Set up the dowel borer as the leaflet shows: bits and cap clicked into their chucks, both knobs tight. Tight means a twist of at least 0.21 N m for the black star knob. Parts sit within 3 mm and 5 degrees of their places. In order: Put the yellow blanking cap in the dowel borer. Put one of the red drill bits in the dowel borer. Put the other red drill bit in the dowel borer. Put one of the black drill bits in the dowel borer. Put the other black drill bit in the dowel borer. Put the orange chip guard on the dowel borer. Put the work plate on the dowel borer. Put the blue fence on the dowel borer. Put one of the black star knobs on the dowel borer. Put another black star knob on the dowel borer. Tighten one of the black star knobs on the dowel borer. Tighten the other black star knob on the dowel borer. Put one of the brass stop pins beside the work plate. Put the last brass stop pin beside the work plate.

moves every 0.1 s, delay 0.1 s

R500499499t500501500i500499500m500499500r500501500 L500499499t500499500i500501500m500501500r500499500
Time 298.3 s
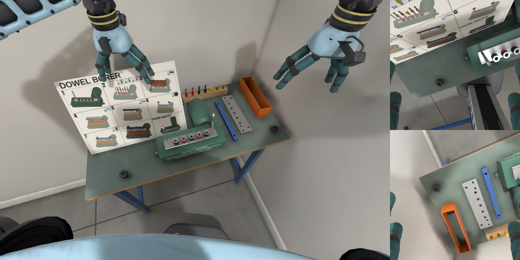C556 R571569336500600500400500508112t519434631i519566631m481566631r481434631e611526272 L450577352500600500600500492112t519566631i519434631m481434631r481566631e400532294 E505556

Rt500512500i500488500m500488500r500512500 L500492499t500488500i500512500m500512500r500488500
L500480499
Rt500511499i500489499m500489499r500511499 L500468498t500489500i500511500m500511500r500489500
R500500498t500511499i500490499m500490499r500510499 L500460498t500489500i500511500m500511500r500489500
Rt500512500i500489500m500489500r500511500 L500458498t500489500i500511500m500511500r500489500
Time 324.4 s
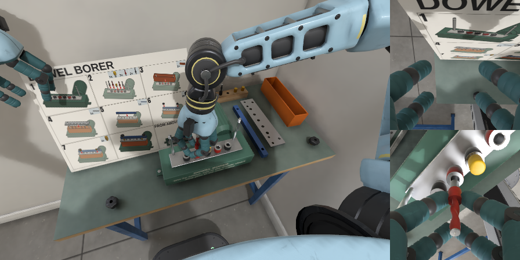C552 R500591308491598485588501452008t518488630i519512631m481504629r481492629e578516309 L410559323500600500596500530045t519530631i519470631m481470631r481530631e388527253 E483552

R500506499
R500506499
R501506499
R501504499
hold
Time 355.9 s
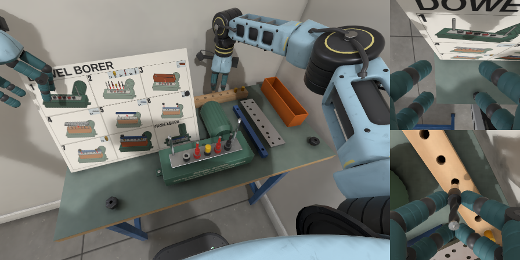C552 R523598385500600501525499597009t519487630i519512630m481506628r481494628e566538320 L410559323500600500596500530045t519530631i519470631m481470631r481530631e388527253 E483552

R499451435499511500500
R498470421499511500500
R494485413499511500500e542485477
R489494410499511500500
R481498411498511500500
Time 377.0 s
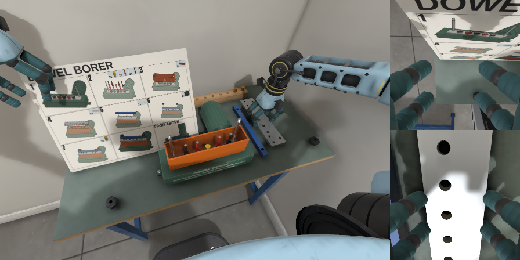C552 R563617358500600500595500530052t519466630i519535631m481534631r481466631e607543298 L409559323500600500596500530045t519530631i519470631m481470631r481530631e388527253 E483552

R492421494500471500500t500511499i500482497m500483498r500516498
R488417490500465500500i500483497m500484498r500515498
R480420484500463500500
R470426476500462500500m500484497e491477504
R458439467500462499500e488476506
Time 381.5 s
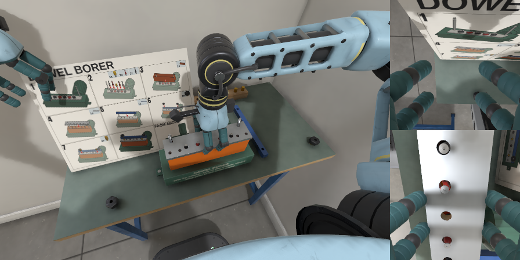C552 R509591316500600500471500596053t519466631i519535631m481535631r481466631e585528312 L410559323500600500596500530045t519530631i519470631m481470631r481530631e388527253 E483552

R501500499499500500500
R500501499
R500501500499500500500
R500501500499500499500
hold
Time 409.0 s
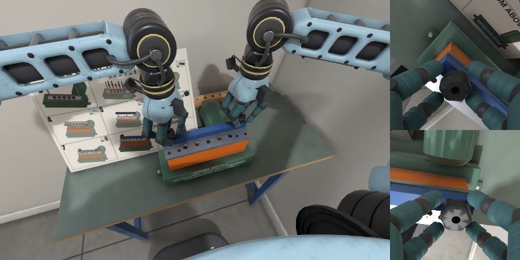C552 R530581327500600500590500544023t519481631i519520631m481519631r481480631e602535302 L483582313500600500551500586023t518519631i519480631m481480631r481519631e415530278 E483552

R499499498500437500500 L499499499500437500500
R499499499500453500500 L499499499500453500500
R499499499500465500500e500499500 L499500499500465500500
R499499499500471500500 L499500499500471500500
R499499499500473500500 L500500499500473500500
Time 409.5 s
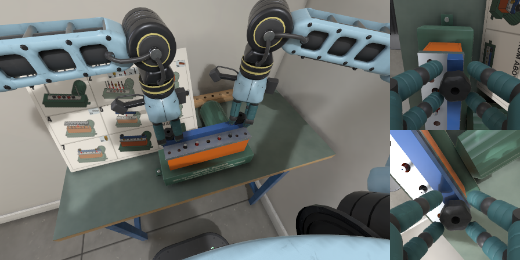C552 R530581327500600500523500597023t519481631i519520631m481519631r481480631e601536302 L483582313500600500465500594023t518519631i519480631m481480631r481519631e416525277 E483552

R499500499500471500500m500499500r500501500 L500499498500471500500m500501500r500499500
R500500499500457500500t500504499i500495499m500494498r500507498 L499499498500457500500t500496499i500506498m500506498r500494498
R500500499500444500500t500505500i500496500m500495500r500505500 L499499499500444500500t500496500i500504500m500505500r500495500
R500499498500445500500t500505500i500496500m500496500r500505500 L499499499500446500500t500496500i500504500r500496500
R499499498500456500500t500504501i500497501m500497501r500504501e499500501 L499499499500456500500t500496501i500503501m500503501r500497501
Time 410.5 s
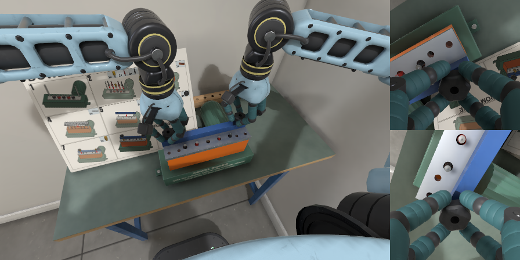C552 R530581327500600500430500571007t519489631i519512631m481512631r481488632e602537302 L483582313500600500402500520007t518511631i519488631m481488631r481511631e417519275 E483552

Ri500491496m500490495 Lt500494497i500509496m500511495r500489495
R499499498t500505498i500492497m500490496r500511495
Rm500493497 Lm500510496r500493498
Lt500495498r500495498
Ri500493497m500493497r500510496
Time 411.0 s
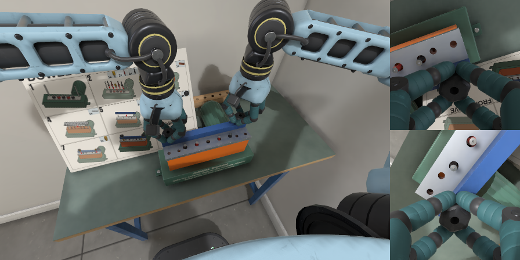C552 R530582327500600500419500559000t519494629i519508629m481507629r481491630e602538302 L483582313500600499400500505000t518508629i519492629m481491630r481506629e417518274 E483552

Rt499504498i500491496m500492496r500512495
Rt499505498i500490496m500491496r500513494 Lt500496499
Ri500490495m500490495 L499498497
Rt500505498
Ri500491496m500491496 Li500506498m500510495r500494497
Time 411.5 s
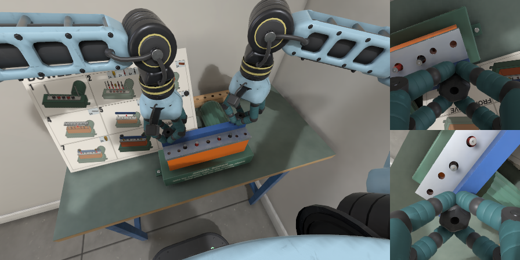C552 R530582327500600500419500559000t519494629i519508629m481506629r481492630e602538302 L483582313500600499400500505000t519508630i519492629m481491630r481506629e417518274 E483552

Rt500501499i500496498m500496498r500507497 Lt500495497i500507497m500512494r500492496
Rt500502499 Lt500494497i500508497m500514494r500491496
Rt500501499m500497498 Lt500493497i500509496m500514493r500490496
Rt500502499i500495498m500495498r500508496 Li500508496
R499498498500513500500t500503499i500494497m500494497r500509496 L499497497501513500500
R499498497500537500500 L499497496500537500500
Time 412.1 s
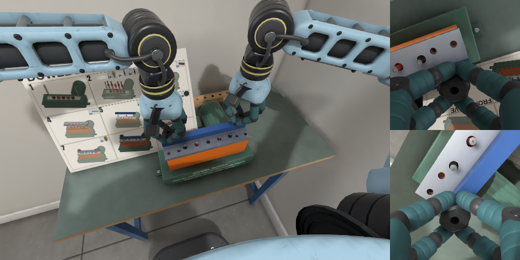C552 R530582327500600500419500559000t519494629i519508629m481507629r481492630e602538302 L483582313500600499400500505000t519507629i519493629m481492630r481506629e417518274 E483552

R499498497500559500500i500494497r500509496e498496500 L499497496500559500500m500512494r500491496
R498498497500573500500i500493497m500493497r500510496 L499497496500573500500t499496498i500507497m500511495r500492496
R498498497500578500500t499505498i500492496m500492496r500511495 L499498495500578500500i500506497m500510495r500493496
R498498497500580500500i500491496m500490496r500512494e499494499 L499498496500580500500t499497499i500505498m500509496
R499498497500580499500t500505498i500490496m500490495r500512494 L498498496500580500500
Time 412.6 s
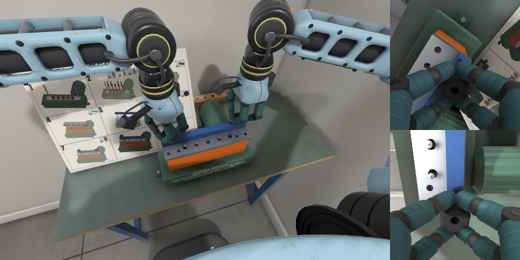C552 R530582326500600500470500595000t519494629i519507629m481507629r481493630e602537301 L483582312500600500422500562000t519507629i519493629m481492630r481506630e416523275 E483552

R499498497500580499500i500491496 L498498496500580500500t500496498
R499498497501580499500t500504498i500492496m500491496r500510495 L498498496500580500500i501504498
R499498497501580500500i500493497m500492497r500509496e500495499 L498498496500580500500e499510503
R499498497501580500500t499503499m500493497r500508496 L498498496500580500500t499494498i501505498m501508496r501490496
R499498497500580500500i500494497 L498498497500580500500i501506498m501509496r501489496
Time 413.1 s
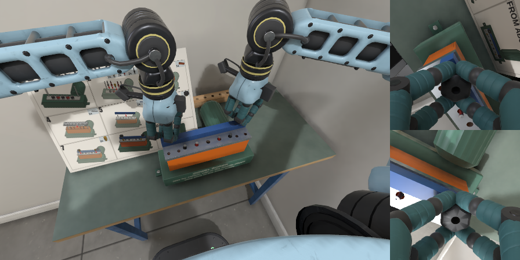C552 R530582326500600500580500560000t519494629i519508629m481507629r481494630e601535301 L483582312500600500532501595000t519507630i519494629m481494630r481508630e415529277 E483552

R499498497500580500500m500493497 L499498497500580499500
R499498497500580500500t500503499m500494498r500507497e499495499 L499498497500580500500t499495498i501505498m501506497r501490496
R499498497500580499500t500502499i500495498 L499498496500580500500t499496499i501503499m501504498r501493497
R499498497500580499500m500495498r500506497 L499498496500580500500t499498499i501501500m501501499r501496498
R499498497500580499500i500496498r500506497 L499498496500581500500t499499500i501499500m501500500r501498499
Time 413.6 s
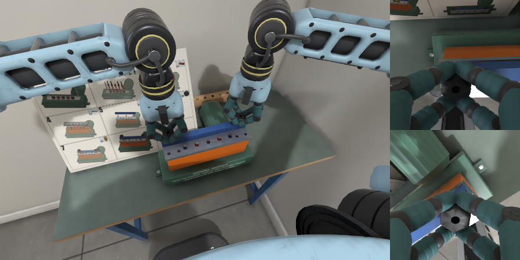C552 R530582326500600500589500454000t519494629i519508629m481507630r481493630e602533300 L483582312499600500599501514000t519507630i519493629m481495629r481507630e414533278 E483552

R499498497500580500500t500501499i500497498m500496498r500505497e499495499 L499498496500581500500t499500500i501499500m501499500r501499500
R499498497500580500500 L498499496500580500500t499501500i501499500m501499500r501500500
R499498497500580500500r500506497 L498499496500580500500i501498500m501499500r501500500
R498498497500580500500t499505498i500493497m500493496r500510495 L498499497500580500500t500502500i500499500m500499500r500501500
R499498498500580500500t499507497i500491496m500490495r500513494e498494499 L498499497500580500500t500501500i500501500
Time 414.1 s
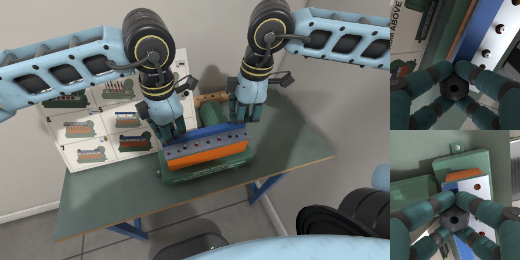C552 R530582326500600500497500400000t519493629i519507629m481506629r481492630e602532300 L483582312500600500556501417001t519507630i519490630m481492630r481507630e414537279 E483552

R499498498500580500500i500491496 L499499497500580500500t500499500i500505499m500503499r500497499
R499498498500580500500m500490495 L499500497500580500500t500496498i500510496m500507497r500492496
R499498498500553500500t500505498i500494497m500492496r500511495 L499500498500553500500t500497498i500508496m500505497r500494497
R499498497500506500500t500498500i500501500m500500499r500502498 L499500498500506500500t500504500i500502498m500499499r500502499
R499498497500461500500t500490501i500510502m500510501r500491500e499500501 L499499497500461500500t499511502i500494500m500491501r500511501
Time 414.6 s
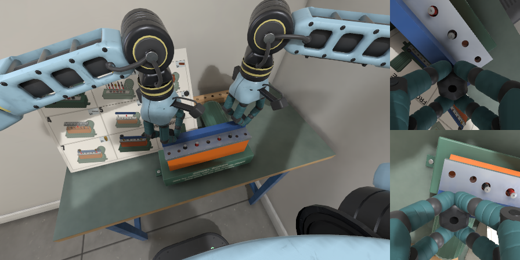C552 R530582327500600500414500448000t519493629i519506628m481506629r481493630e602530299 L483582312500600500461500408001t519506629i519489631m481492630r481506630e414541280 E483552

R499498497500434500500t500488502i500513503m500513502r500488501 L499499497500434500500t499512502i500492501m500489502r500513502
R499499498500423500500t500488502i500513503m500514503r500489501 L499499498500424500500i500491501m500489501e500489498
R500499499500420500500i500507501m500510502r500492501 L499500499500421500500i500492501m500494501
R500500500500420500500t500498500m500504501r500497500 L499500500500420500500i500493501m500498500
R499500500500420500500t500501500m500501500r500500499e499503502 L499500500500419500500
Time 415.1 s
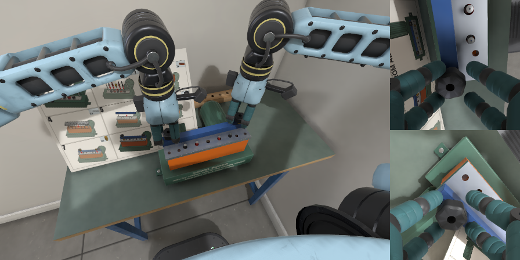C552 R530582327499600500467500405023t519480631i519519631m481519631r481480631e602532301 L483582312500600500528500404020t518519631i519482631m481480631r481518631e414538281 E483552

R499499499501420500500m500499500r500501500 L499499499500420500500i500499500
R500499498501420500500r500501500 L500499498500420500500i500502500
R500499498501421500500 L500499498501420500500
R500499499500421500500m500499500r500501500e499503502 L500499499501420500500
R499500499500420500500 L499499499501420500500
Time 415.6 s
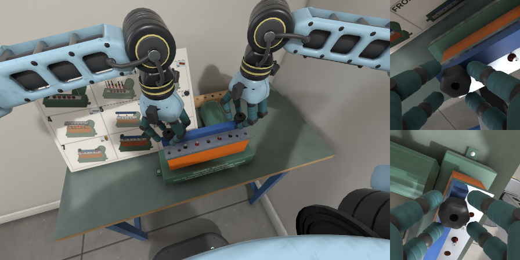C552 R530581327500600500571500430023t519481631i519520631m481520631r481480631e602533301 L483581312500600500599500484023t518519631i519479631m481480631r481519631e415534280 E483552

R499499499500420500500 L499499499500420500500i500501500
R499499498500420500500e500502501 L499499498500420500500e500486496
R500499498500420500500 L499499499500421500500
R500499499500420500500 L499500499500421500500
R499499499500420501500 L499500499500420500500
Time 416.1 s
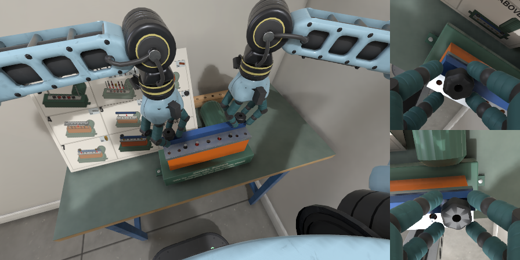C552 R530582327501600500594500533023t519481631i519520631m481519631r481481631e602534302 L483581312500600500557500582022t518519631i519481631m481480631r481519631e415530278 E483552

R499500499500421500500e500502501 L500500499500420500500
R499500499500421500500 L499499499500420500500
R500500499500420500500t500503499i500497499m500496499r500503499 L500499498500421500500t500498499i500504499m500504499r500496499
R500499498500420500500t500506498i500491497m500491497r500508497 L499499498500421500500t500494498i500509497m500509497r500491497
R499499499500420500500t500505500i500496500m500495500r500504500 L500499499500420500500t500496500i500505500m500505500r500495500
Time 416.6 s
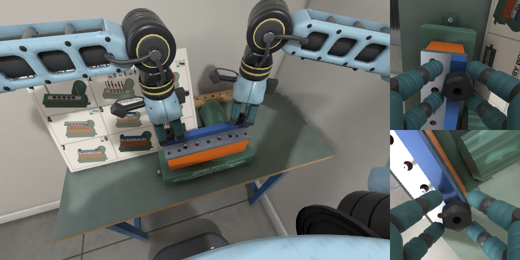C552 R530582327501600500511500599022t519481631i519519631m481519631r481481631e602536302 L483582312500600500451500587021t518519631i519481631m481481631r481519631e415525276 E483552

R499499499500420500500i500497501m500497501r500502501e500502501 L499499499500420500500t500497501i500503501m500503501r500501501
R499499499500434500500t500502501i500499502m500503501r500501502 L499499499500433500500t500498501i500502501m500497501
R498499498500458500500t500504501i500497501r500503501 L498499498500457500500t500496501i500504501
R499499498500480500500t500504500i500495500r500504500 Lt500499500i500501500m500501500r500499500
Rt500501499i500497499m500496499r500503499 Lt500497499i500505498m500509498r500492498
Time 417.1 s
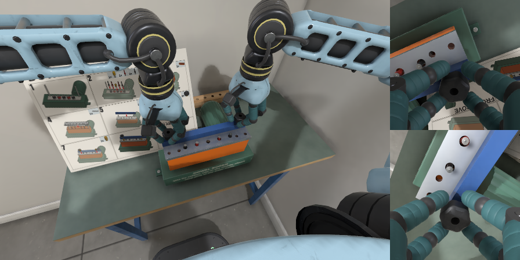C552 R530582327500600500426500568011t519487631i519514631m481515631r481486631e602537302 L483582312500600500401500512010t518513631i519487631m481484631r481516631e417519274 E483552

Rt500505498i500491497m500488497r500510497 Lt500493497i500511495m500516495r500485495
Rt500508496i500487494m500483494r500515494 Lt500490496i500515493m500519493r500482493
Rt500509496i500486493m500484493r500516493
R499499498500504500500i500490495m500488495r500512494 L499500498501504500500t500498499i500504499m500512496r500489496
R499499498500525500500t500506498i500490496m500487495r500513494 L499500499501525500500i500504498m500512495
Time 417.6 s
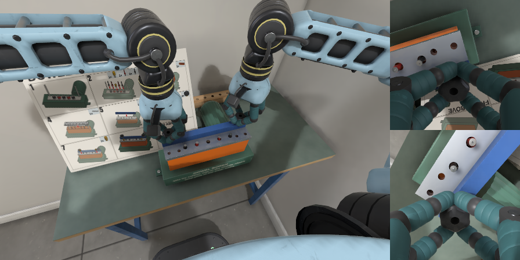C552 R530582327500600500420500560000t519494629i519505628m481508629r481492630e602537302 L483582312500600499400500501000t518508629i519496628m481487631r481512631e417519274 E483552

R499499499500549500500i500491496 L499500499500549500500t500497498r500489495
R499499499500568500500m500487494e499497500 L500500499500568500500i500506497m500513495r500488495
R499500499500576500500i500492496 L499500498500576500500t500495498i500507497m500512495r500490496
R499500499500579500500t499504498i500494497m500490495r500510495 L499499498500579500500i500508496m500512494r500489495e497514505
R499500498500580500500t499503499i500495498m500491497r500508497 L499499498500580500500i500508496m500511495
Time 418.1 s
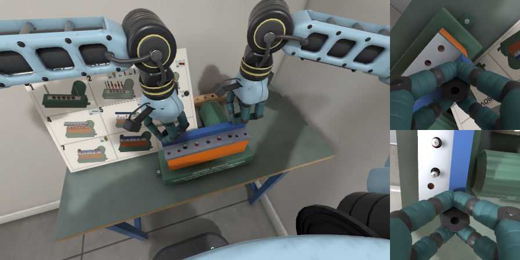C552 R530582327500600500471500596000t519495629i519504628m481508630r481493630e602537302 L483582312500600500420500560000t518506628i519496628m481492630r481509629e416523276 E483552

R499500498500580500500t499502499i500496498m500493497r500507497e499495499 L499499498500581500500t500495498i500509496m500512495r500487495
R499500498500580500500i500497499 L499499498500581500500
R499500498500580500500t500502500i500498499m500493497r500506498 L499499498500581500500t500494498m500511495
R499500498500580500500t500501500m500494498r500505498 L499499498500580500500r500487494
R499500498500580499500e500494499 L499500498500580500500i500509495
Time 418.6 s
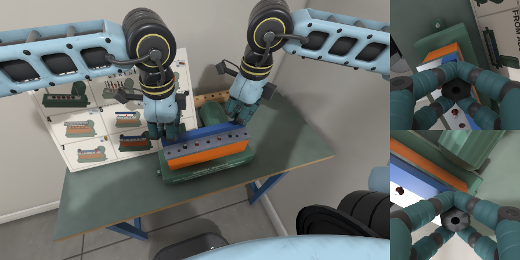C552 R530582327500600500565500576000t519494629i519505629m481509630r481493630e602535302 L483582312500600500509500600000t519506629i519497628m481493630r481509630e415528278 E483552

R499500498500580499500i500498500m500495498r500503499 L499500498500580500500i500509496m500510496
R499500498500580499500t500499500i500499500m500496498r500502499 L499500497500580500500i500508496m500509496r500489495
R499500498500580500500i500501501m500497499r500501500 L499500497500580499500t499496498i500506497m500507497r500491496
R499500498500580500500m500498499r500499500 L499500497500580500500t499497499i500505498m500506498r500492497e499509502
R499500498500580500500m500496498r500501499 L499500497500581500500m500505498r500493497
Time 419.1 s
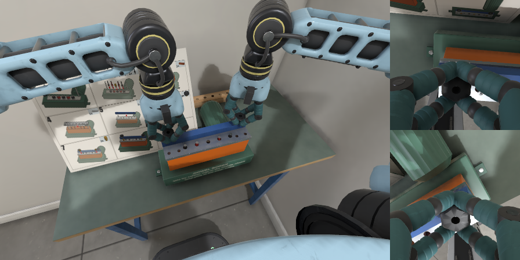C552 R530582327500600499593500464000t519493629i519505629m481509630r481492630e601534301 L483582313499600500597501525000t519506629i519497628m481493630r481508630e415534279 E483552

R499500498500580500500t499501500i500499500m500494498r500503499e498494499 L499500496500581500500i500504498m500504498
R498500498500580499500t499502500i500498499m500493498r500504499 L499500496499581500500t500498499r500494498
R498500498500580499500t499503499i500497498m500492497r500505498 L499500496500580500500i500503499m500503499r500495499
R498500498500580499500t500502499i500498499m500494498 L498500496500580500500t499499500m500502499r500497499
R498500498500580500500t500501500i501500500m500496499r500502499e500495498 L498500497500580500500t499500500
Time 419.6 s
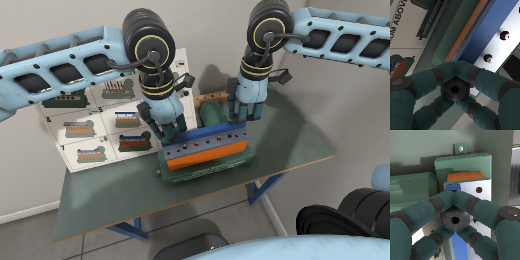C552 R530582327500600500508500400000t519494630i519505629m481509630r481492630e601532300 L483582313500600500565500424000t519506629i519495629m481492630r481508630e414537280 E483552

R498500498500580500500t499500500i500501501m500497499r500501500 L498500497500580500500i501503498r501498499
R498500498500580500500i500502501m500498499 L498500497500580500500t499501501i501502499m501502499r501500500
R498500499500572500500t499500500r500501500 L498500498500572501500i500501499
R498500499500530500500t500501500i500501500m500499500r500501500 L498500498499531501500t500501500i500501500m500501500
R499500499500482500500t501500500m500501500r500499500e499500501 L498500498499483501500i500500499m500499500r500501500
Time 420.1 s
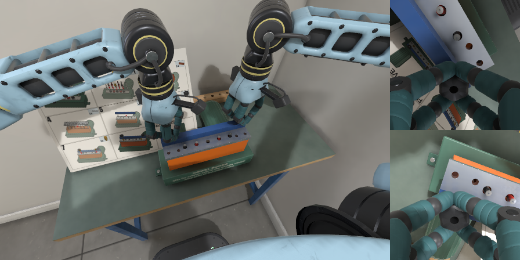C552 R530582327500600500420500440000t519493630i519505629m481509630r481491631e601530300 L483582313501600501470501404000t518506630i519494629m481491631r481508630e414541281 E483552

R499500499500445500500t500497500i500503500m500503500r500497500 L498500498500445500500t500503500i500498500m500497500r500503500
R499500499500427500500t500495500i500505500m500506500r500496499 L498501499500428500500t500505500i500496500m500496499r500506500
R499500499500422500500t500488500i500511500m500512500r500491499 L498500499500421500500t500511501i500488502m500492500r500511501
R499500499501421500500t500488501i500513501m500512501r500490500e500503501 L498500500500419500500i500485502m500491500e499490497
R499500500501420500500t499489501i500509501m500508501r500492500 L498500499500419500500i500484502m500494500
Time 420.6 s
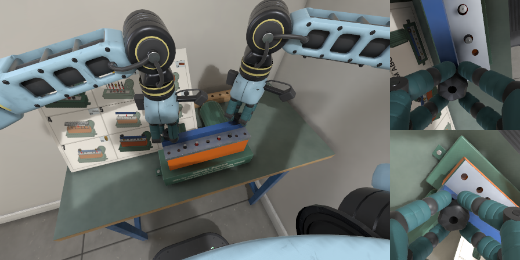C552 R530582327500600499457499410008t519487630i519512630m481514630r481485631e601532301 L483582313500600500516500401005t518512630i519491629m481485631r481513630e414540281 E483552

R499499499501420500500t499497501i500504501m500502501r500498501 L498500499501419500500i500487501m500498500r500502500
R500499498500420500500t500501500m500499500r500501500 L499500498500420500500t500501501i500496501m500501500
R500499498500420500500i500499500m500498500e499503502 L500499499500420500500i500502500
R500500499500420500500t500502500i500499500 L500499499500420500500i500505500
R499500499500420500500 L499499499500420500500
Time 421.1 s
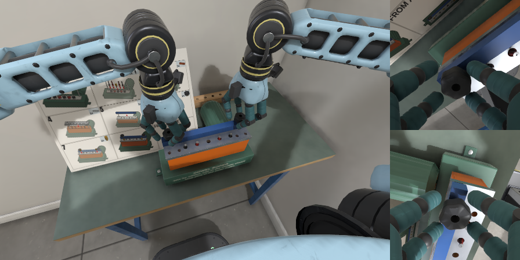C552 R530582327500600500562500422024t519480631i519520631m481520631r481480631e602533301 L483582313500600500596500472026t518519631i519477631m481480631r481519631e415535280 E483552

R499499499500420500500 L499499498501420500500
R499499499500421500500e500502501 L499500498500420500500
R499499499500421500500 L500500498500420500500e502487497
R500499499500420501500 L500500499500420500500
R500499498500420501500 L500499499500420500500
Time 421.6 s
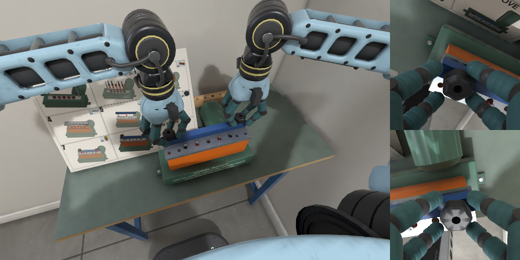C552 R530582327501600500598500522022t518481631i519519631m481519631r481480631e601534302 L483582312500600500567500575022t518519631i519481631m481481631r481519631e415531279 E483552

R500500498500420500500 L499499499500421500500
R499500499500420500500 L499499499500421500500
R499499499500420500500e500502501 L499500499500420500500t500498500i500501500m500501500r500499500
R499499499500420500500t500504499i500495499m500494499r500505499 L499499499500420500500t500495498i500506498m500506498r500494498
R499499498500421500500t500505500i500496500m500495500r500504500 L499499499500420500500t500495500i500504500m500505500r500496500e504483494
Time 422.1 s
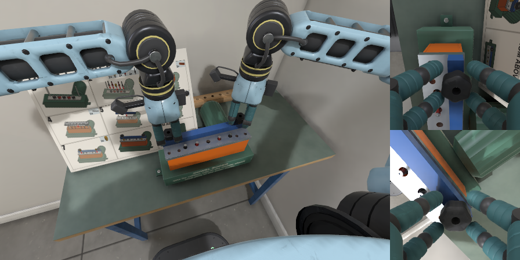C552 R530582327500600500533500594022t518481631i519519631m481519631r481480631e602537302 L483582313500600500473500596022t518519631i519481631m481481631r481519631e415526277 E483552

R499499498500421500500t500505500i500496500m500495500r500504500 L500499499500421500500t500495500i500504500m500504500r500496500
R499500499500425500500t500504501i500497501m500496501r500504501 L500499499500425500500i500503501m500498501r500497501
R500500499500445500500t500505500i500496500m500501500r500504500 L499500499500445500500t500496500i500504501r500496501
R500500499500469500500i500496500m500501500r500504500 Li500504500r500496500
Rt500502499i500498499m500497499r500503499 Li500502499m500504499r500498499
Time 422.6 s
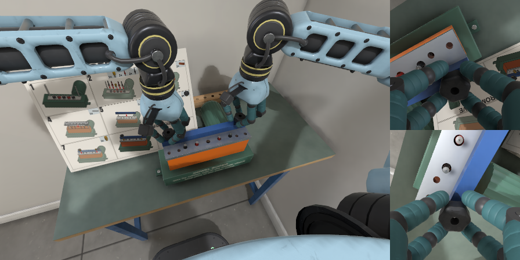C552 R530582327500600500432500573011t518487631i519514631m481514631r481485631e602538303 L483582313500600500402500520010t518512631i519486631m481484631r481513631e417520275 E483552

Rt500504498i500494497m500490497r500508497 L499499498500496499500t500495498i500508497m500511497r500493497
Rt500504498i500493497m500489497r500508497 Lt500491496i500513494m500517494r500487494
Ri500496499m500493498r500506498 Lt500490495i500515493m500516493r500485493
Rt500504498i500497499m500494497r500504498 Lt500493497i500508496m500512495r500489495
Rt500505498i500497499m500493497r500505498 Lt500493497i500508496m500512495r500491496
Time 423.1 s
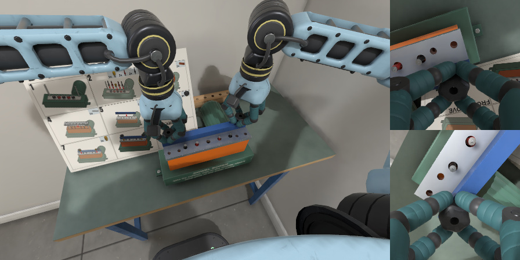C552 R530582327500600500420500560001t519491630i519508629m481509630r481491630e602538302 L483582313500600500400500502000t519507630i519494629m481490630r481506629e417519274 E483552

Ri500495498r500506498 Lt500492497i500509496m500513495r500491496
R499498497t500506498i500494498m500491497r500507498 Lr500490496
Li500510496m500513494r500490495
Rm500491496r500506497 Lt500493497i500509496m500511495r500491496
Rt500506497i500493497m500489495r500508496 Lt499495497i500507497m500509496r500493497
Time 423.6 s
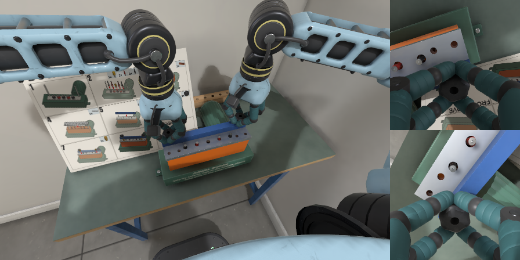C552 R530582327500600500420500560000t519492630i519506629m481508630r481492630e602538302 L483582313501600500400501502000t519506630i519494629m481491630r481506629e417519274 E483552

Rt500507497i500492497r500509496 Lt499496498i500505498m500507497r500495498
Rt499508497i500491496m500487494r500509496 Lt499497499i500503499m500506498r500497499
Ri500492496 Lt500497499i500502499m500504498r500498499
R499498497500513500500t499507498i500493497m500489495r500508497e499497500 L499499497500514500500t500498499i500501500r500499499
R499498496500537500500t500505498m500490496r500506498 L499499496500537500500m500504498
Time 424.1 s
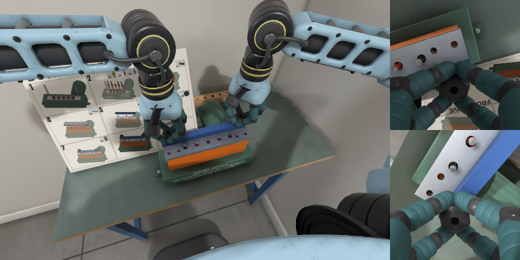C552 R530582327500600500420500560000t519493630i519506629m481507630r481493629e602538302 L483582312500600500400501502000t519507630i519493629m481491630r481506629e417519274 E483552

R499498496500559500500t500504498i500495498m500492496r500505498 L499499496500560500500t500497499i500502499r500497499
R499498496500573500500t500502499i500497499m500494497r500502499e499495499 L499499496500573500500i500504499r500496499
R499498496500578500500t499501499i500499499m500496498r501500500e499494499 L499499496501578500500t500497498i500505498m500505498r500495498
R499498496500580500500t499501500i500501500m500497499r500498501e499494499 L499499496501580500500i500504498m500504498
R499498497500581500500t499500500e498495500 L499499496501581500500t499497499i500503499m500502499r500497499
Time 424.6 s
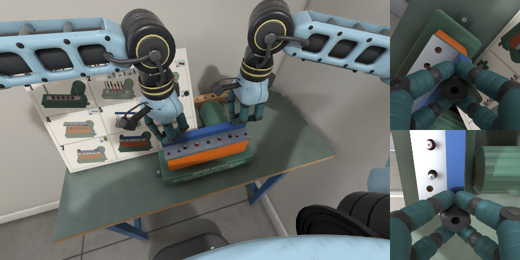C552 R530582326500600500471500596000t519493630i519507629m481508630r481493630e602536301 L483582312500600499420501560000t519506630i519493630m481491630r481508630e415523275 E483552

R499498497500581500500t500501499i500498499m500495498r500499500 L499499496500581500500i500504498m500503499r500495498
R499498497500581500500t500501499 L499499496500581500500t499494497i500506497m500505497r500492496
R499499497500581500500 L499499497500580500500t500494497m500504498r500492496
R499498497500581500500t500503499i500495498m500491496r500503499e498496500 L499499496500580500500i500505498m500503499r500493498
R499498496500581499500t500505498i500492497m500489495r500506498 L499499496501581500500m500503499r500491497
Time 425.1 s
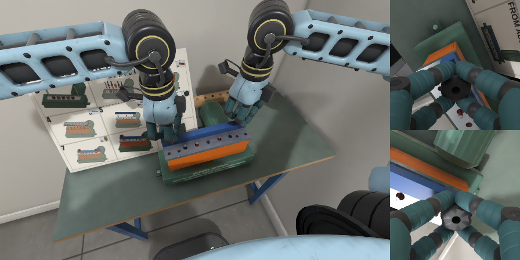C552 R530582326500600500573500568000t519492630i519508629m481509631r481492630e602535301 L483582312500600500520500598000t519507630i519494629m481493629r481508630e415529277 E483552

R499498496500580499500i500492496m500488495r500507497 L499499496501581500500t499494497i500507497m500504498r500490496
R499498496500580499500t499505498i500492497m500490496r500505498e499494499 L499499496501581500500m500503499r500491496
R499498496501580500500i500493497m500492496r500503499e498494499 L499499496500581500500t499495498i500506498m500502499r500494497
R498498496500581500500t499504499i500495498m501493497r501502499e499494499 L499499496500581500500i500505498m500501500
R498498496500581500500t499503499i500496498m501494498r501501500e498495500 L499499496500581500500r500495498
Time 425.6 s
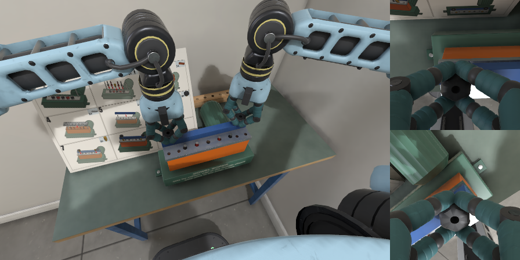C552 R530582326500600499593500464000t519493630i519507629m481507630r481493629e602533300 L483582312500600500597500525000t519506629i519494629m481493629r481507630e414534278 E483552

R498498496500581500500i500497499m501496498r501500500e498495500 L499499496500580500500i500505498
R498498497500581499500t499502499i500498499m501498499r501500500e498495500 L498499496500580500500t499497499i500504498m500501500r500497499
R498499497500580500500t499501500i501500500m501499499r500499500 L498499496500581500500t499498499i500503499m501500500r500499500
R498499497500580500500i500501500m501500500 L498499496500581500500t499499500i500503499m500499500
R499499497500581500500 L498499496500581500500t499500500i500502499m500499500r500501500
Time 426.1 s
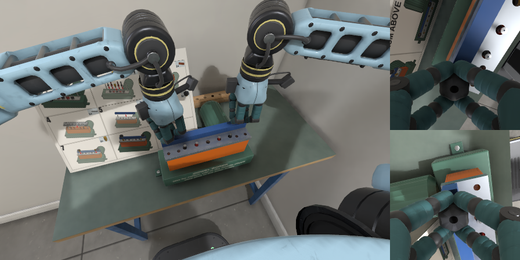C552 R530582326500600500496500400000t519491631i519506629m481507630r481491630e602532300 L483582312500600500556500417000t519506630i519492630m481492630r481506630e414538279 E483552

R499499497500581500500e499494499 L498499497500581500500t499501500i500502499m500499500r500502500e501505501
R499499498500580500500m501500500 L498500497500580500500i500501499m500499500
Rt500501499 Li500501499r500501500
R499499497499506500500t501500500 L499500498500506500500t500499500i500501500m500501500r500499500
R500499497499461500500t500498500i500502500m500502500r500498500 L500500498500461500500t501502500i500499500m500499500r500501500
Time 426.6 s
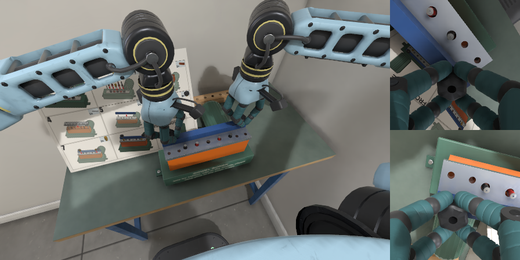C552 R530582326500600501414500449000t518491631i519507629m481507630r481491630e602530299 L483582312500600500460500408001t518506630i519489630m481489630r481508630e414541280 E483552

R500499497500434500500t500496500i500504500m500504500r500495500e500503501 L500500498500434500500t501504500i500497500m500496500r500503500
R500499498500424500500t500490500i500509501m500511500r500491500 L499500498500424500500t500511501i500490500m500491500r500510501
R499500498500420500500i500509501m500513500r500491500 L498500499500421500500t500510501i500488501m500490500r500510501
R499500499500419500500t500495500i500507501m500513501 L498499499500420500500t499508501i500488501
R499500499500420500500i500504501m500505501r500499500e500504502 L498499500500420500500i500490501m500499500
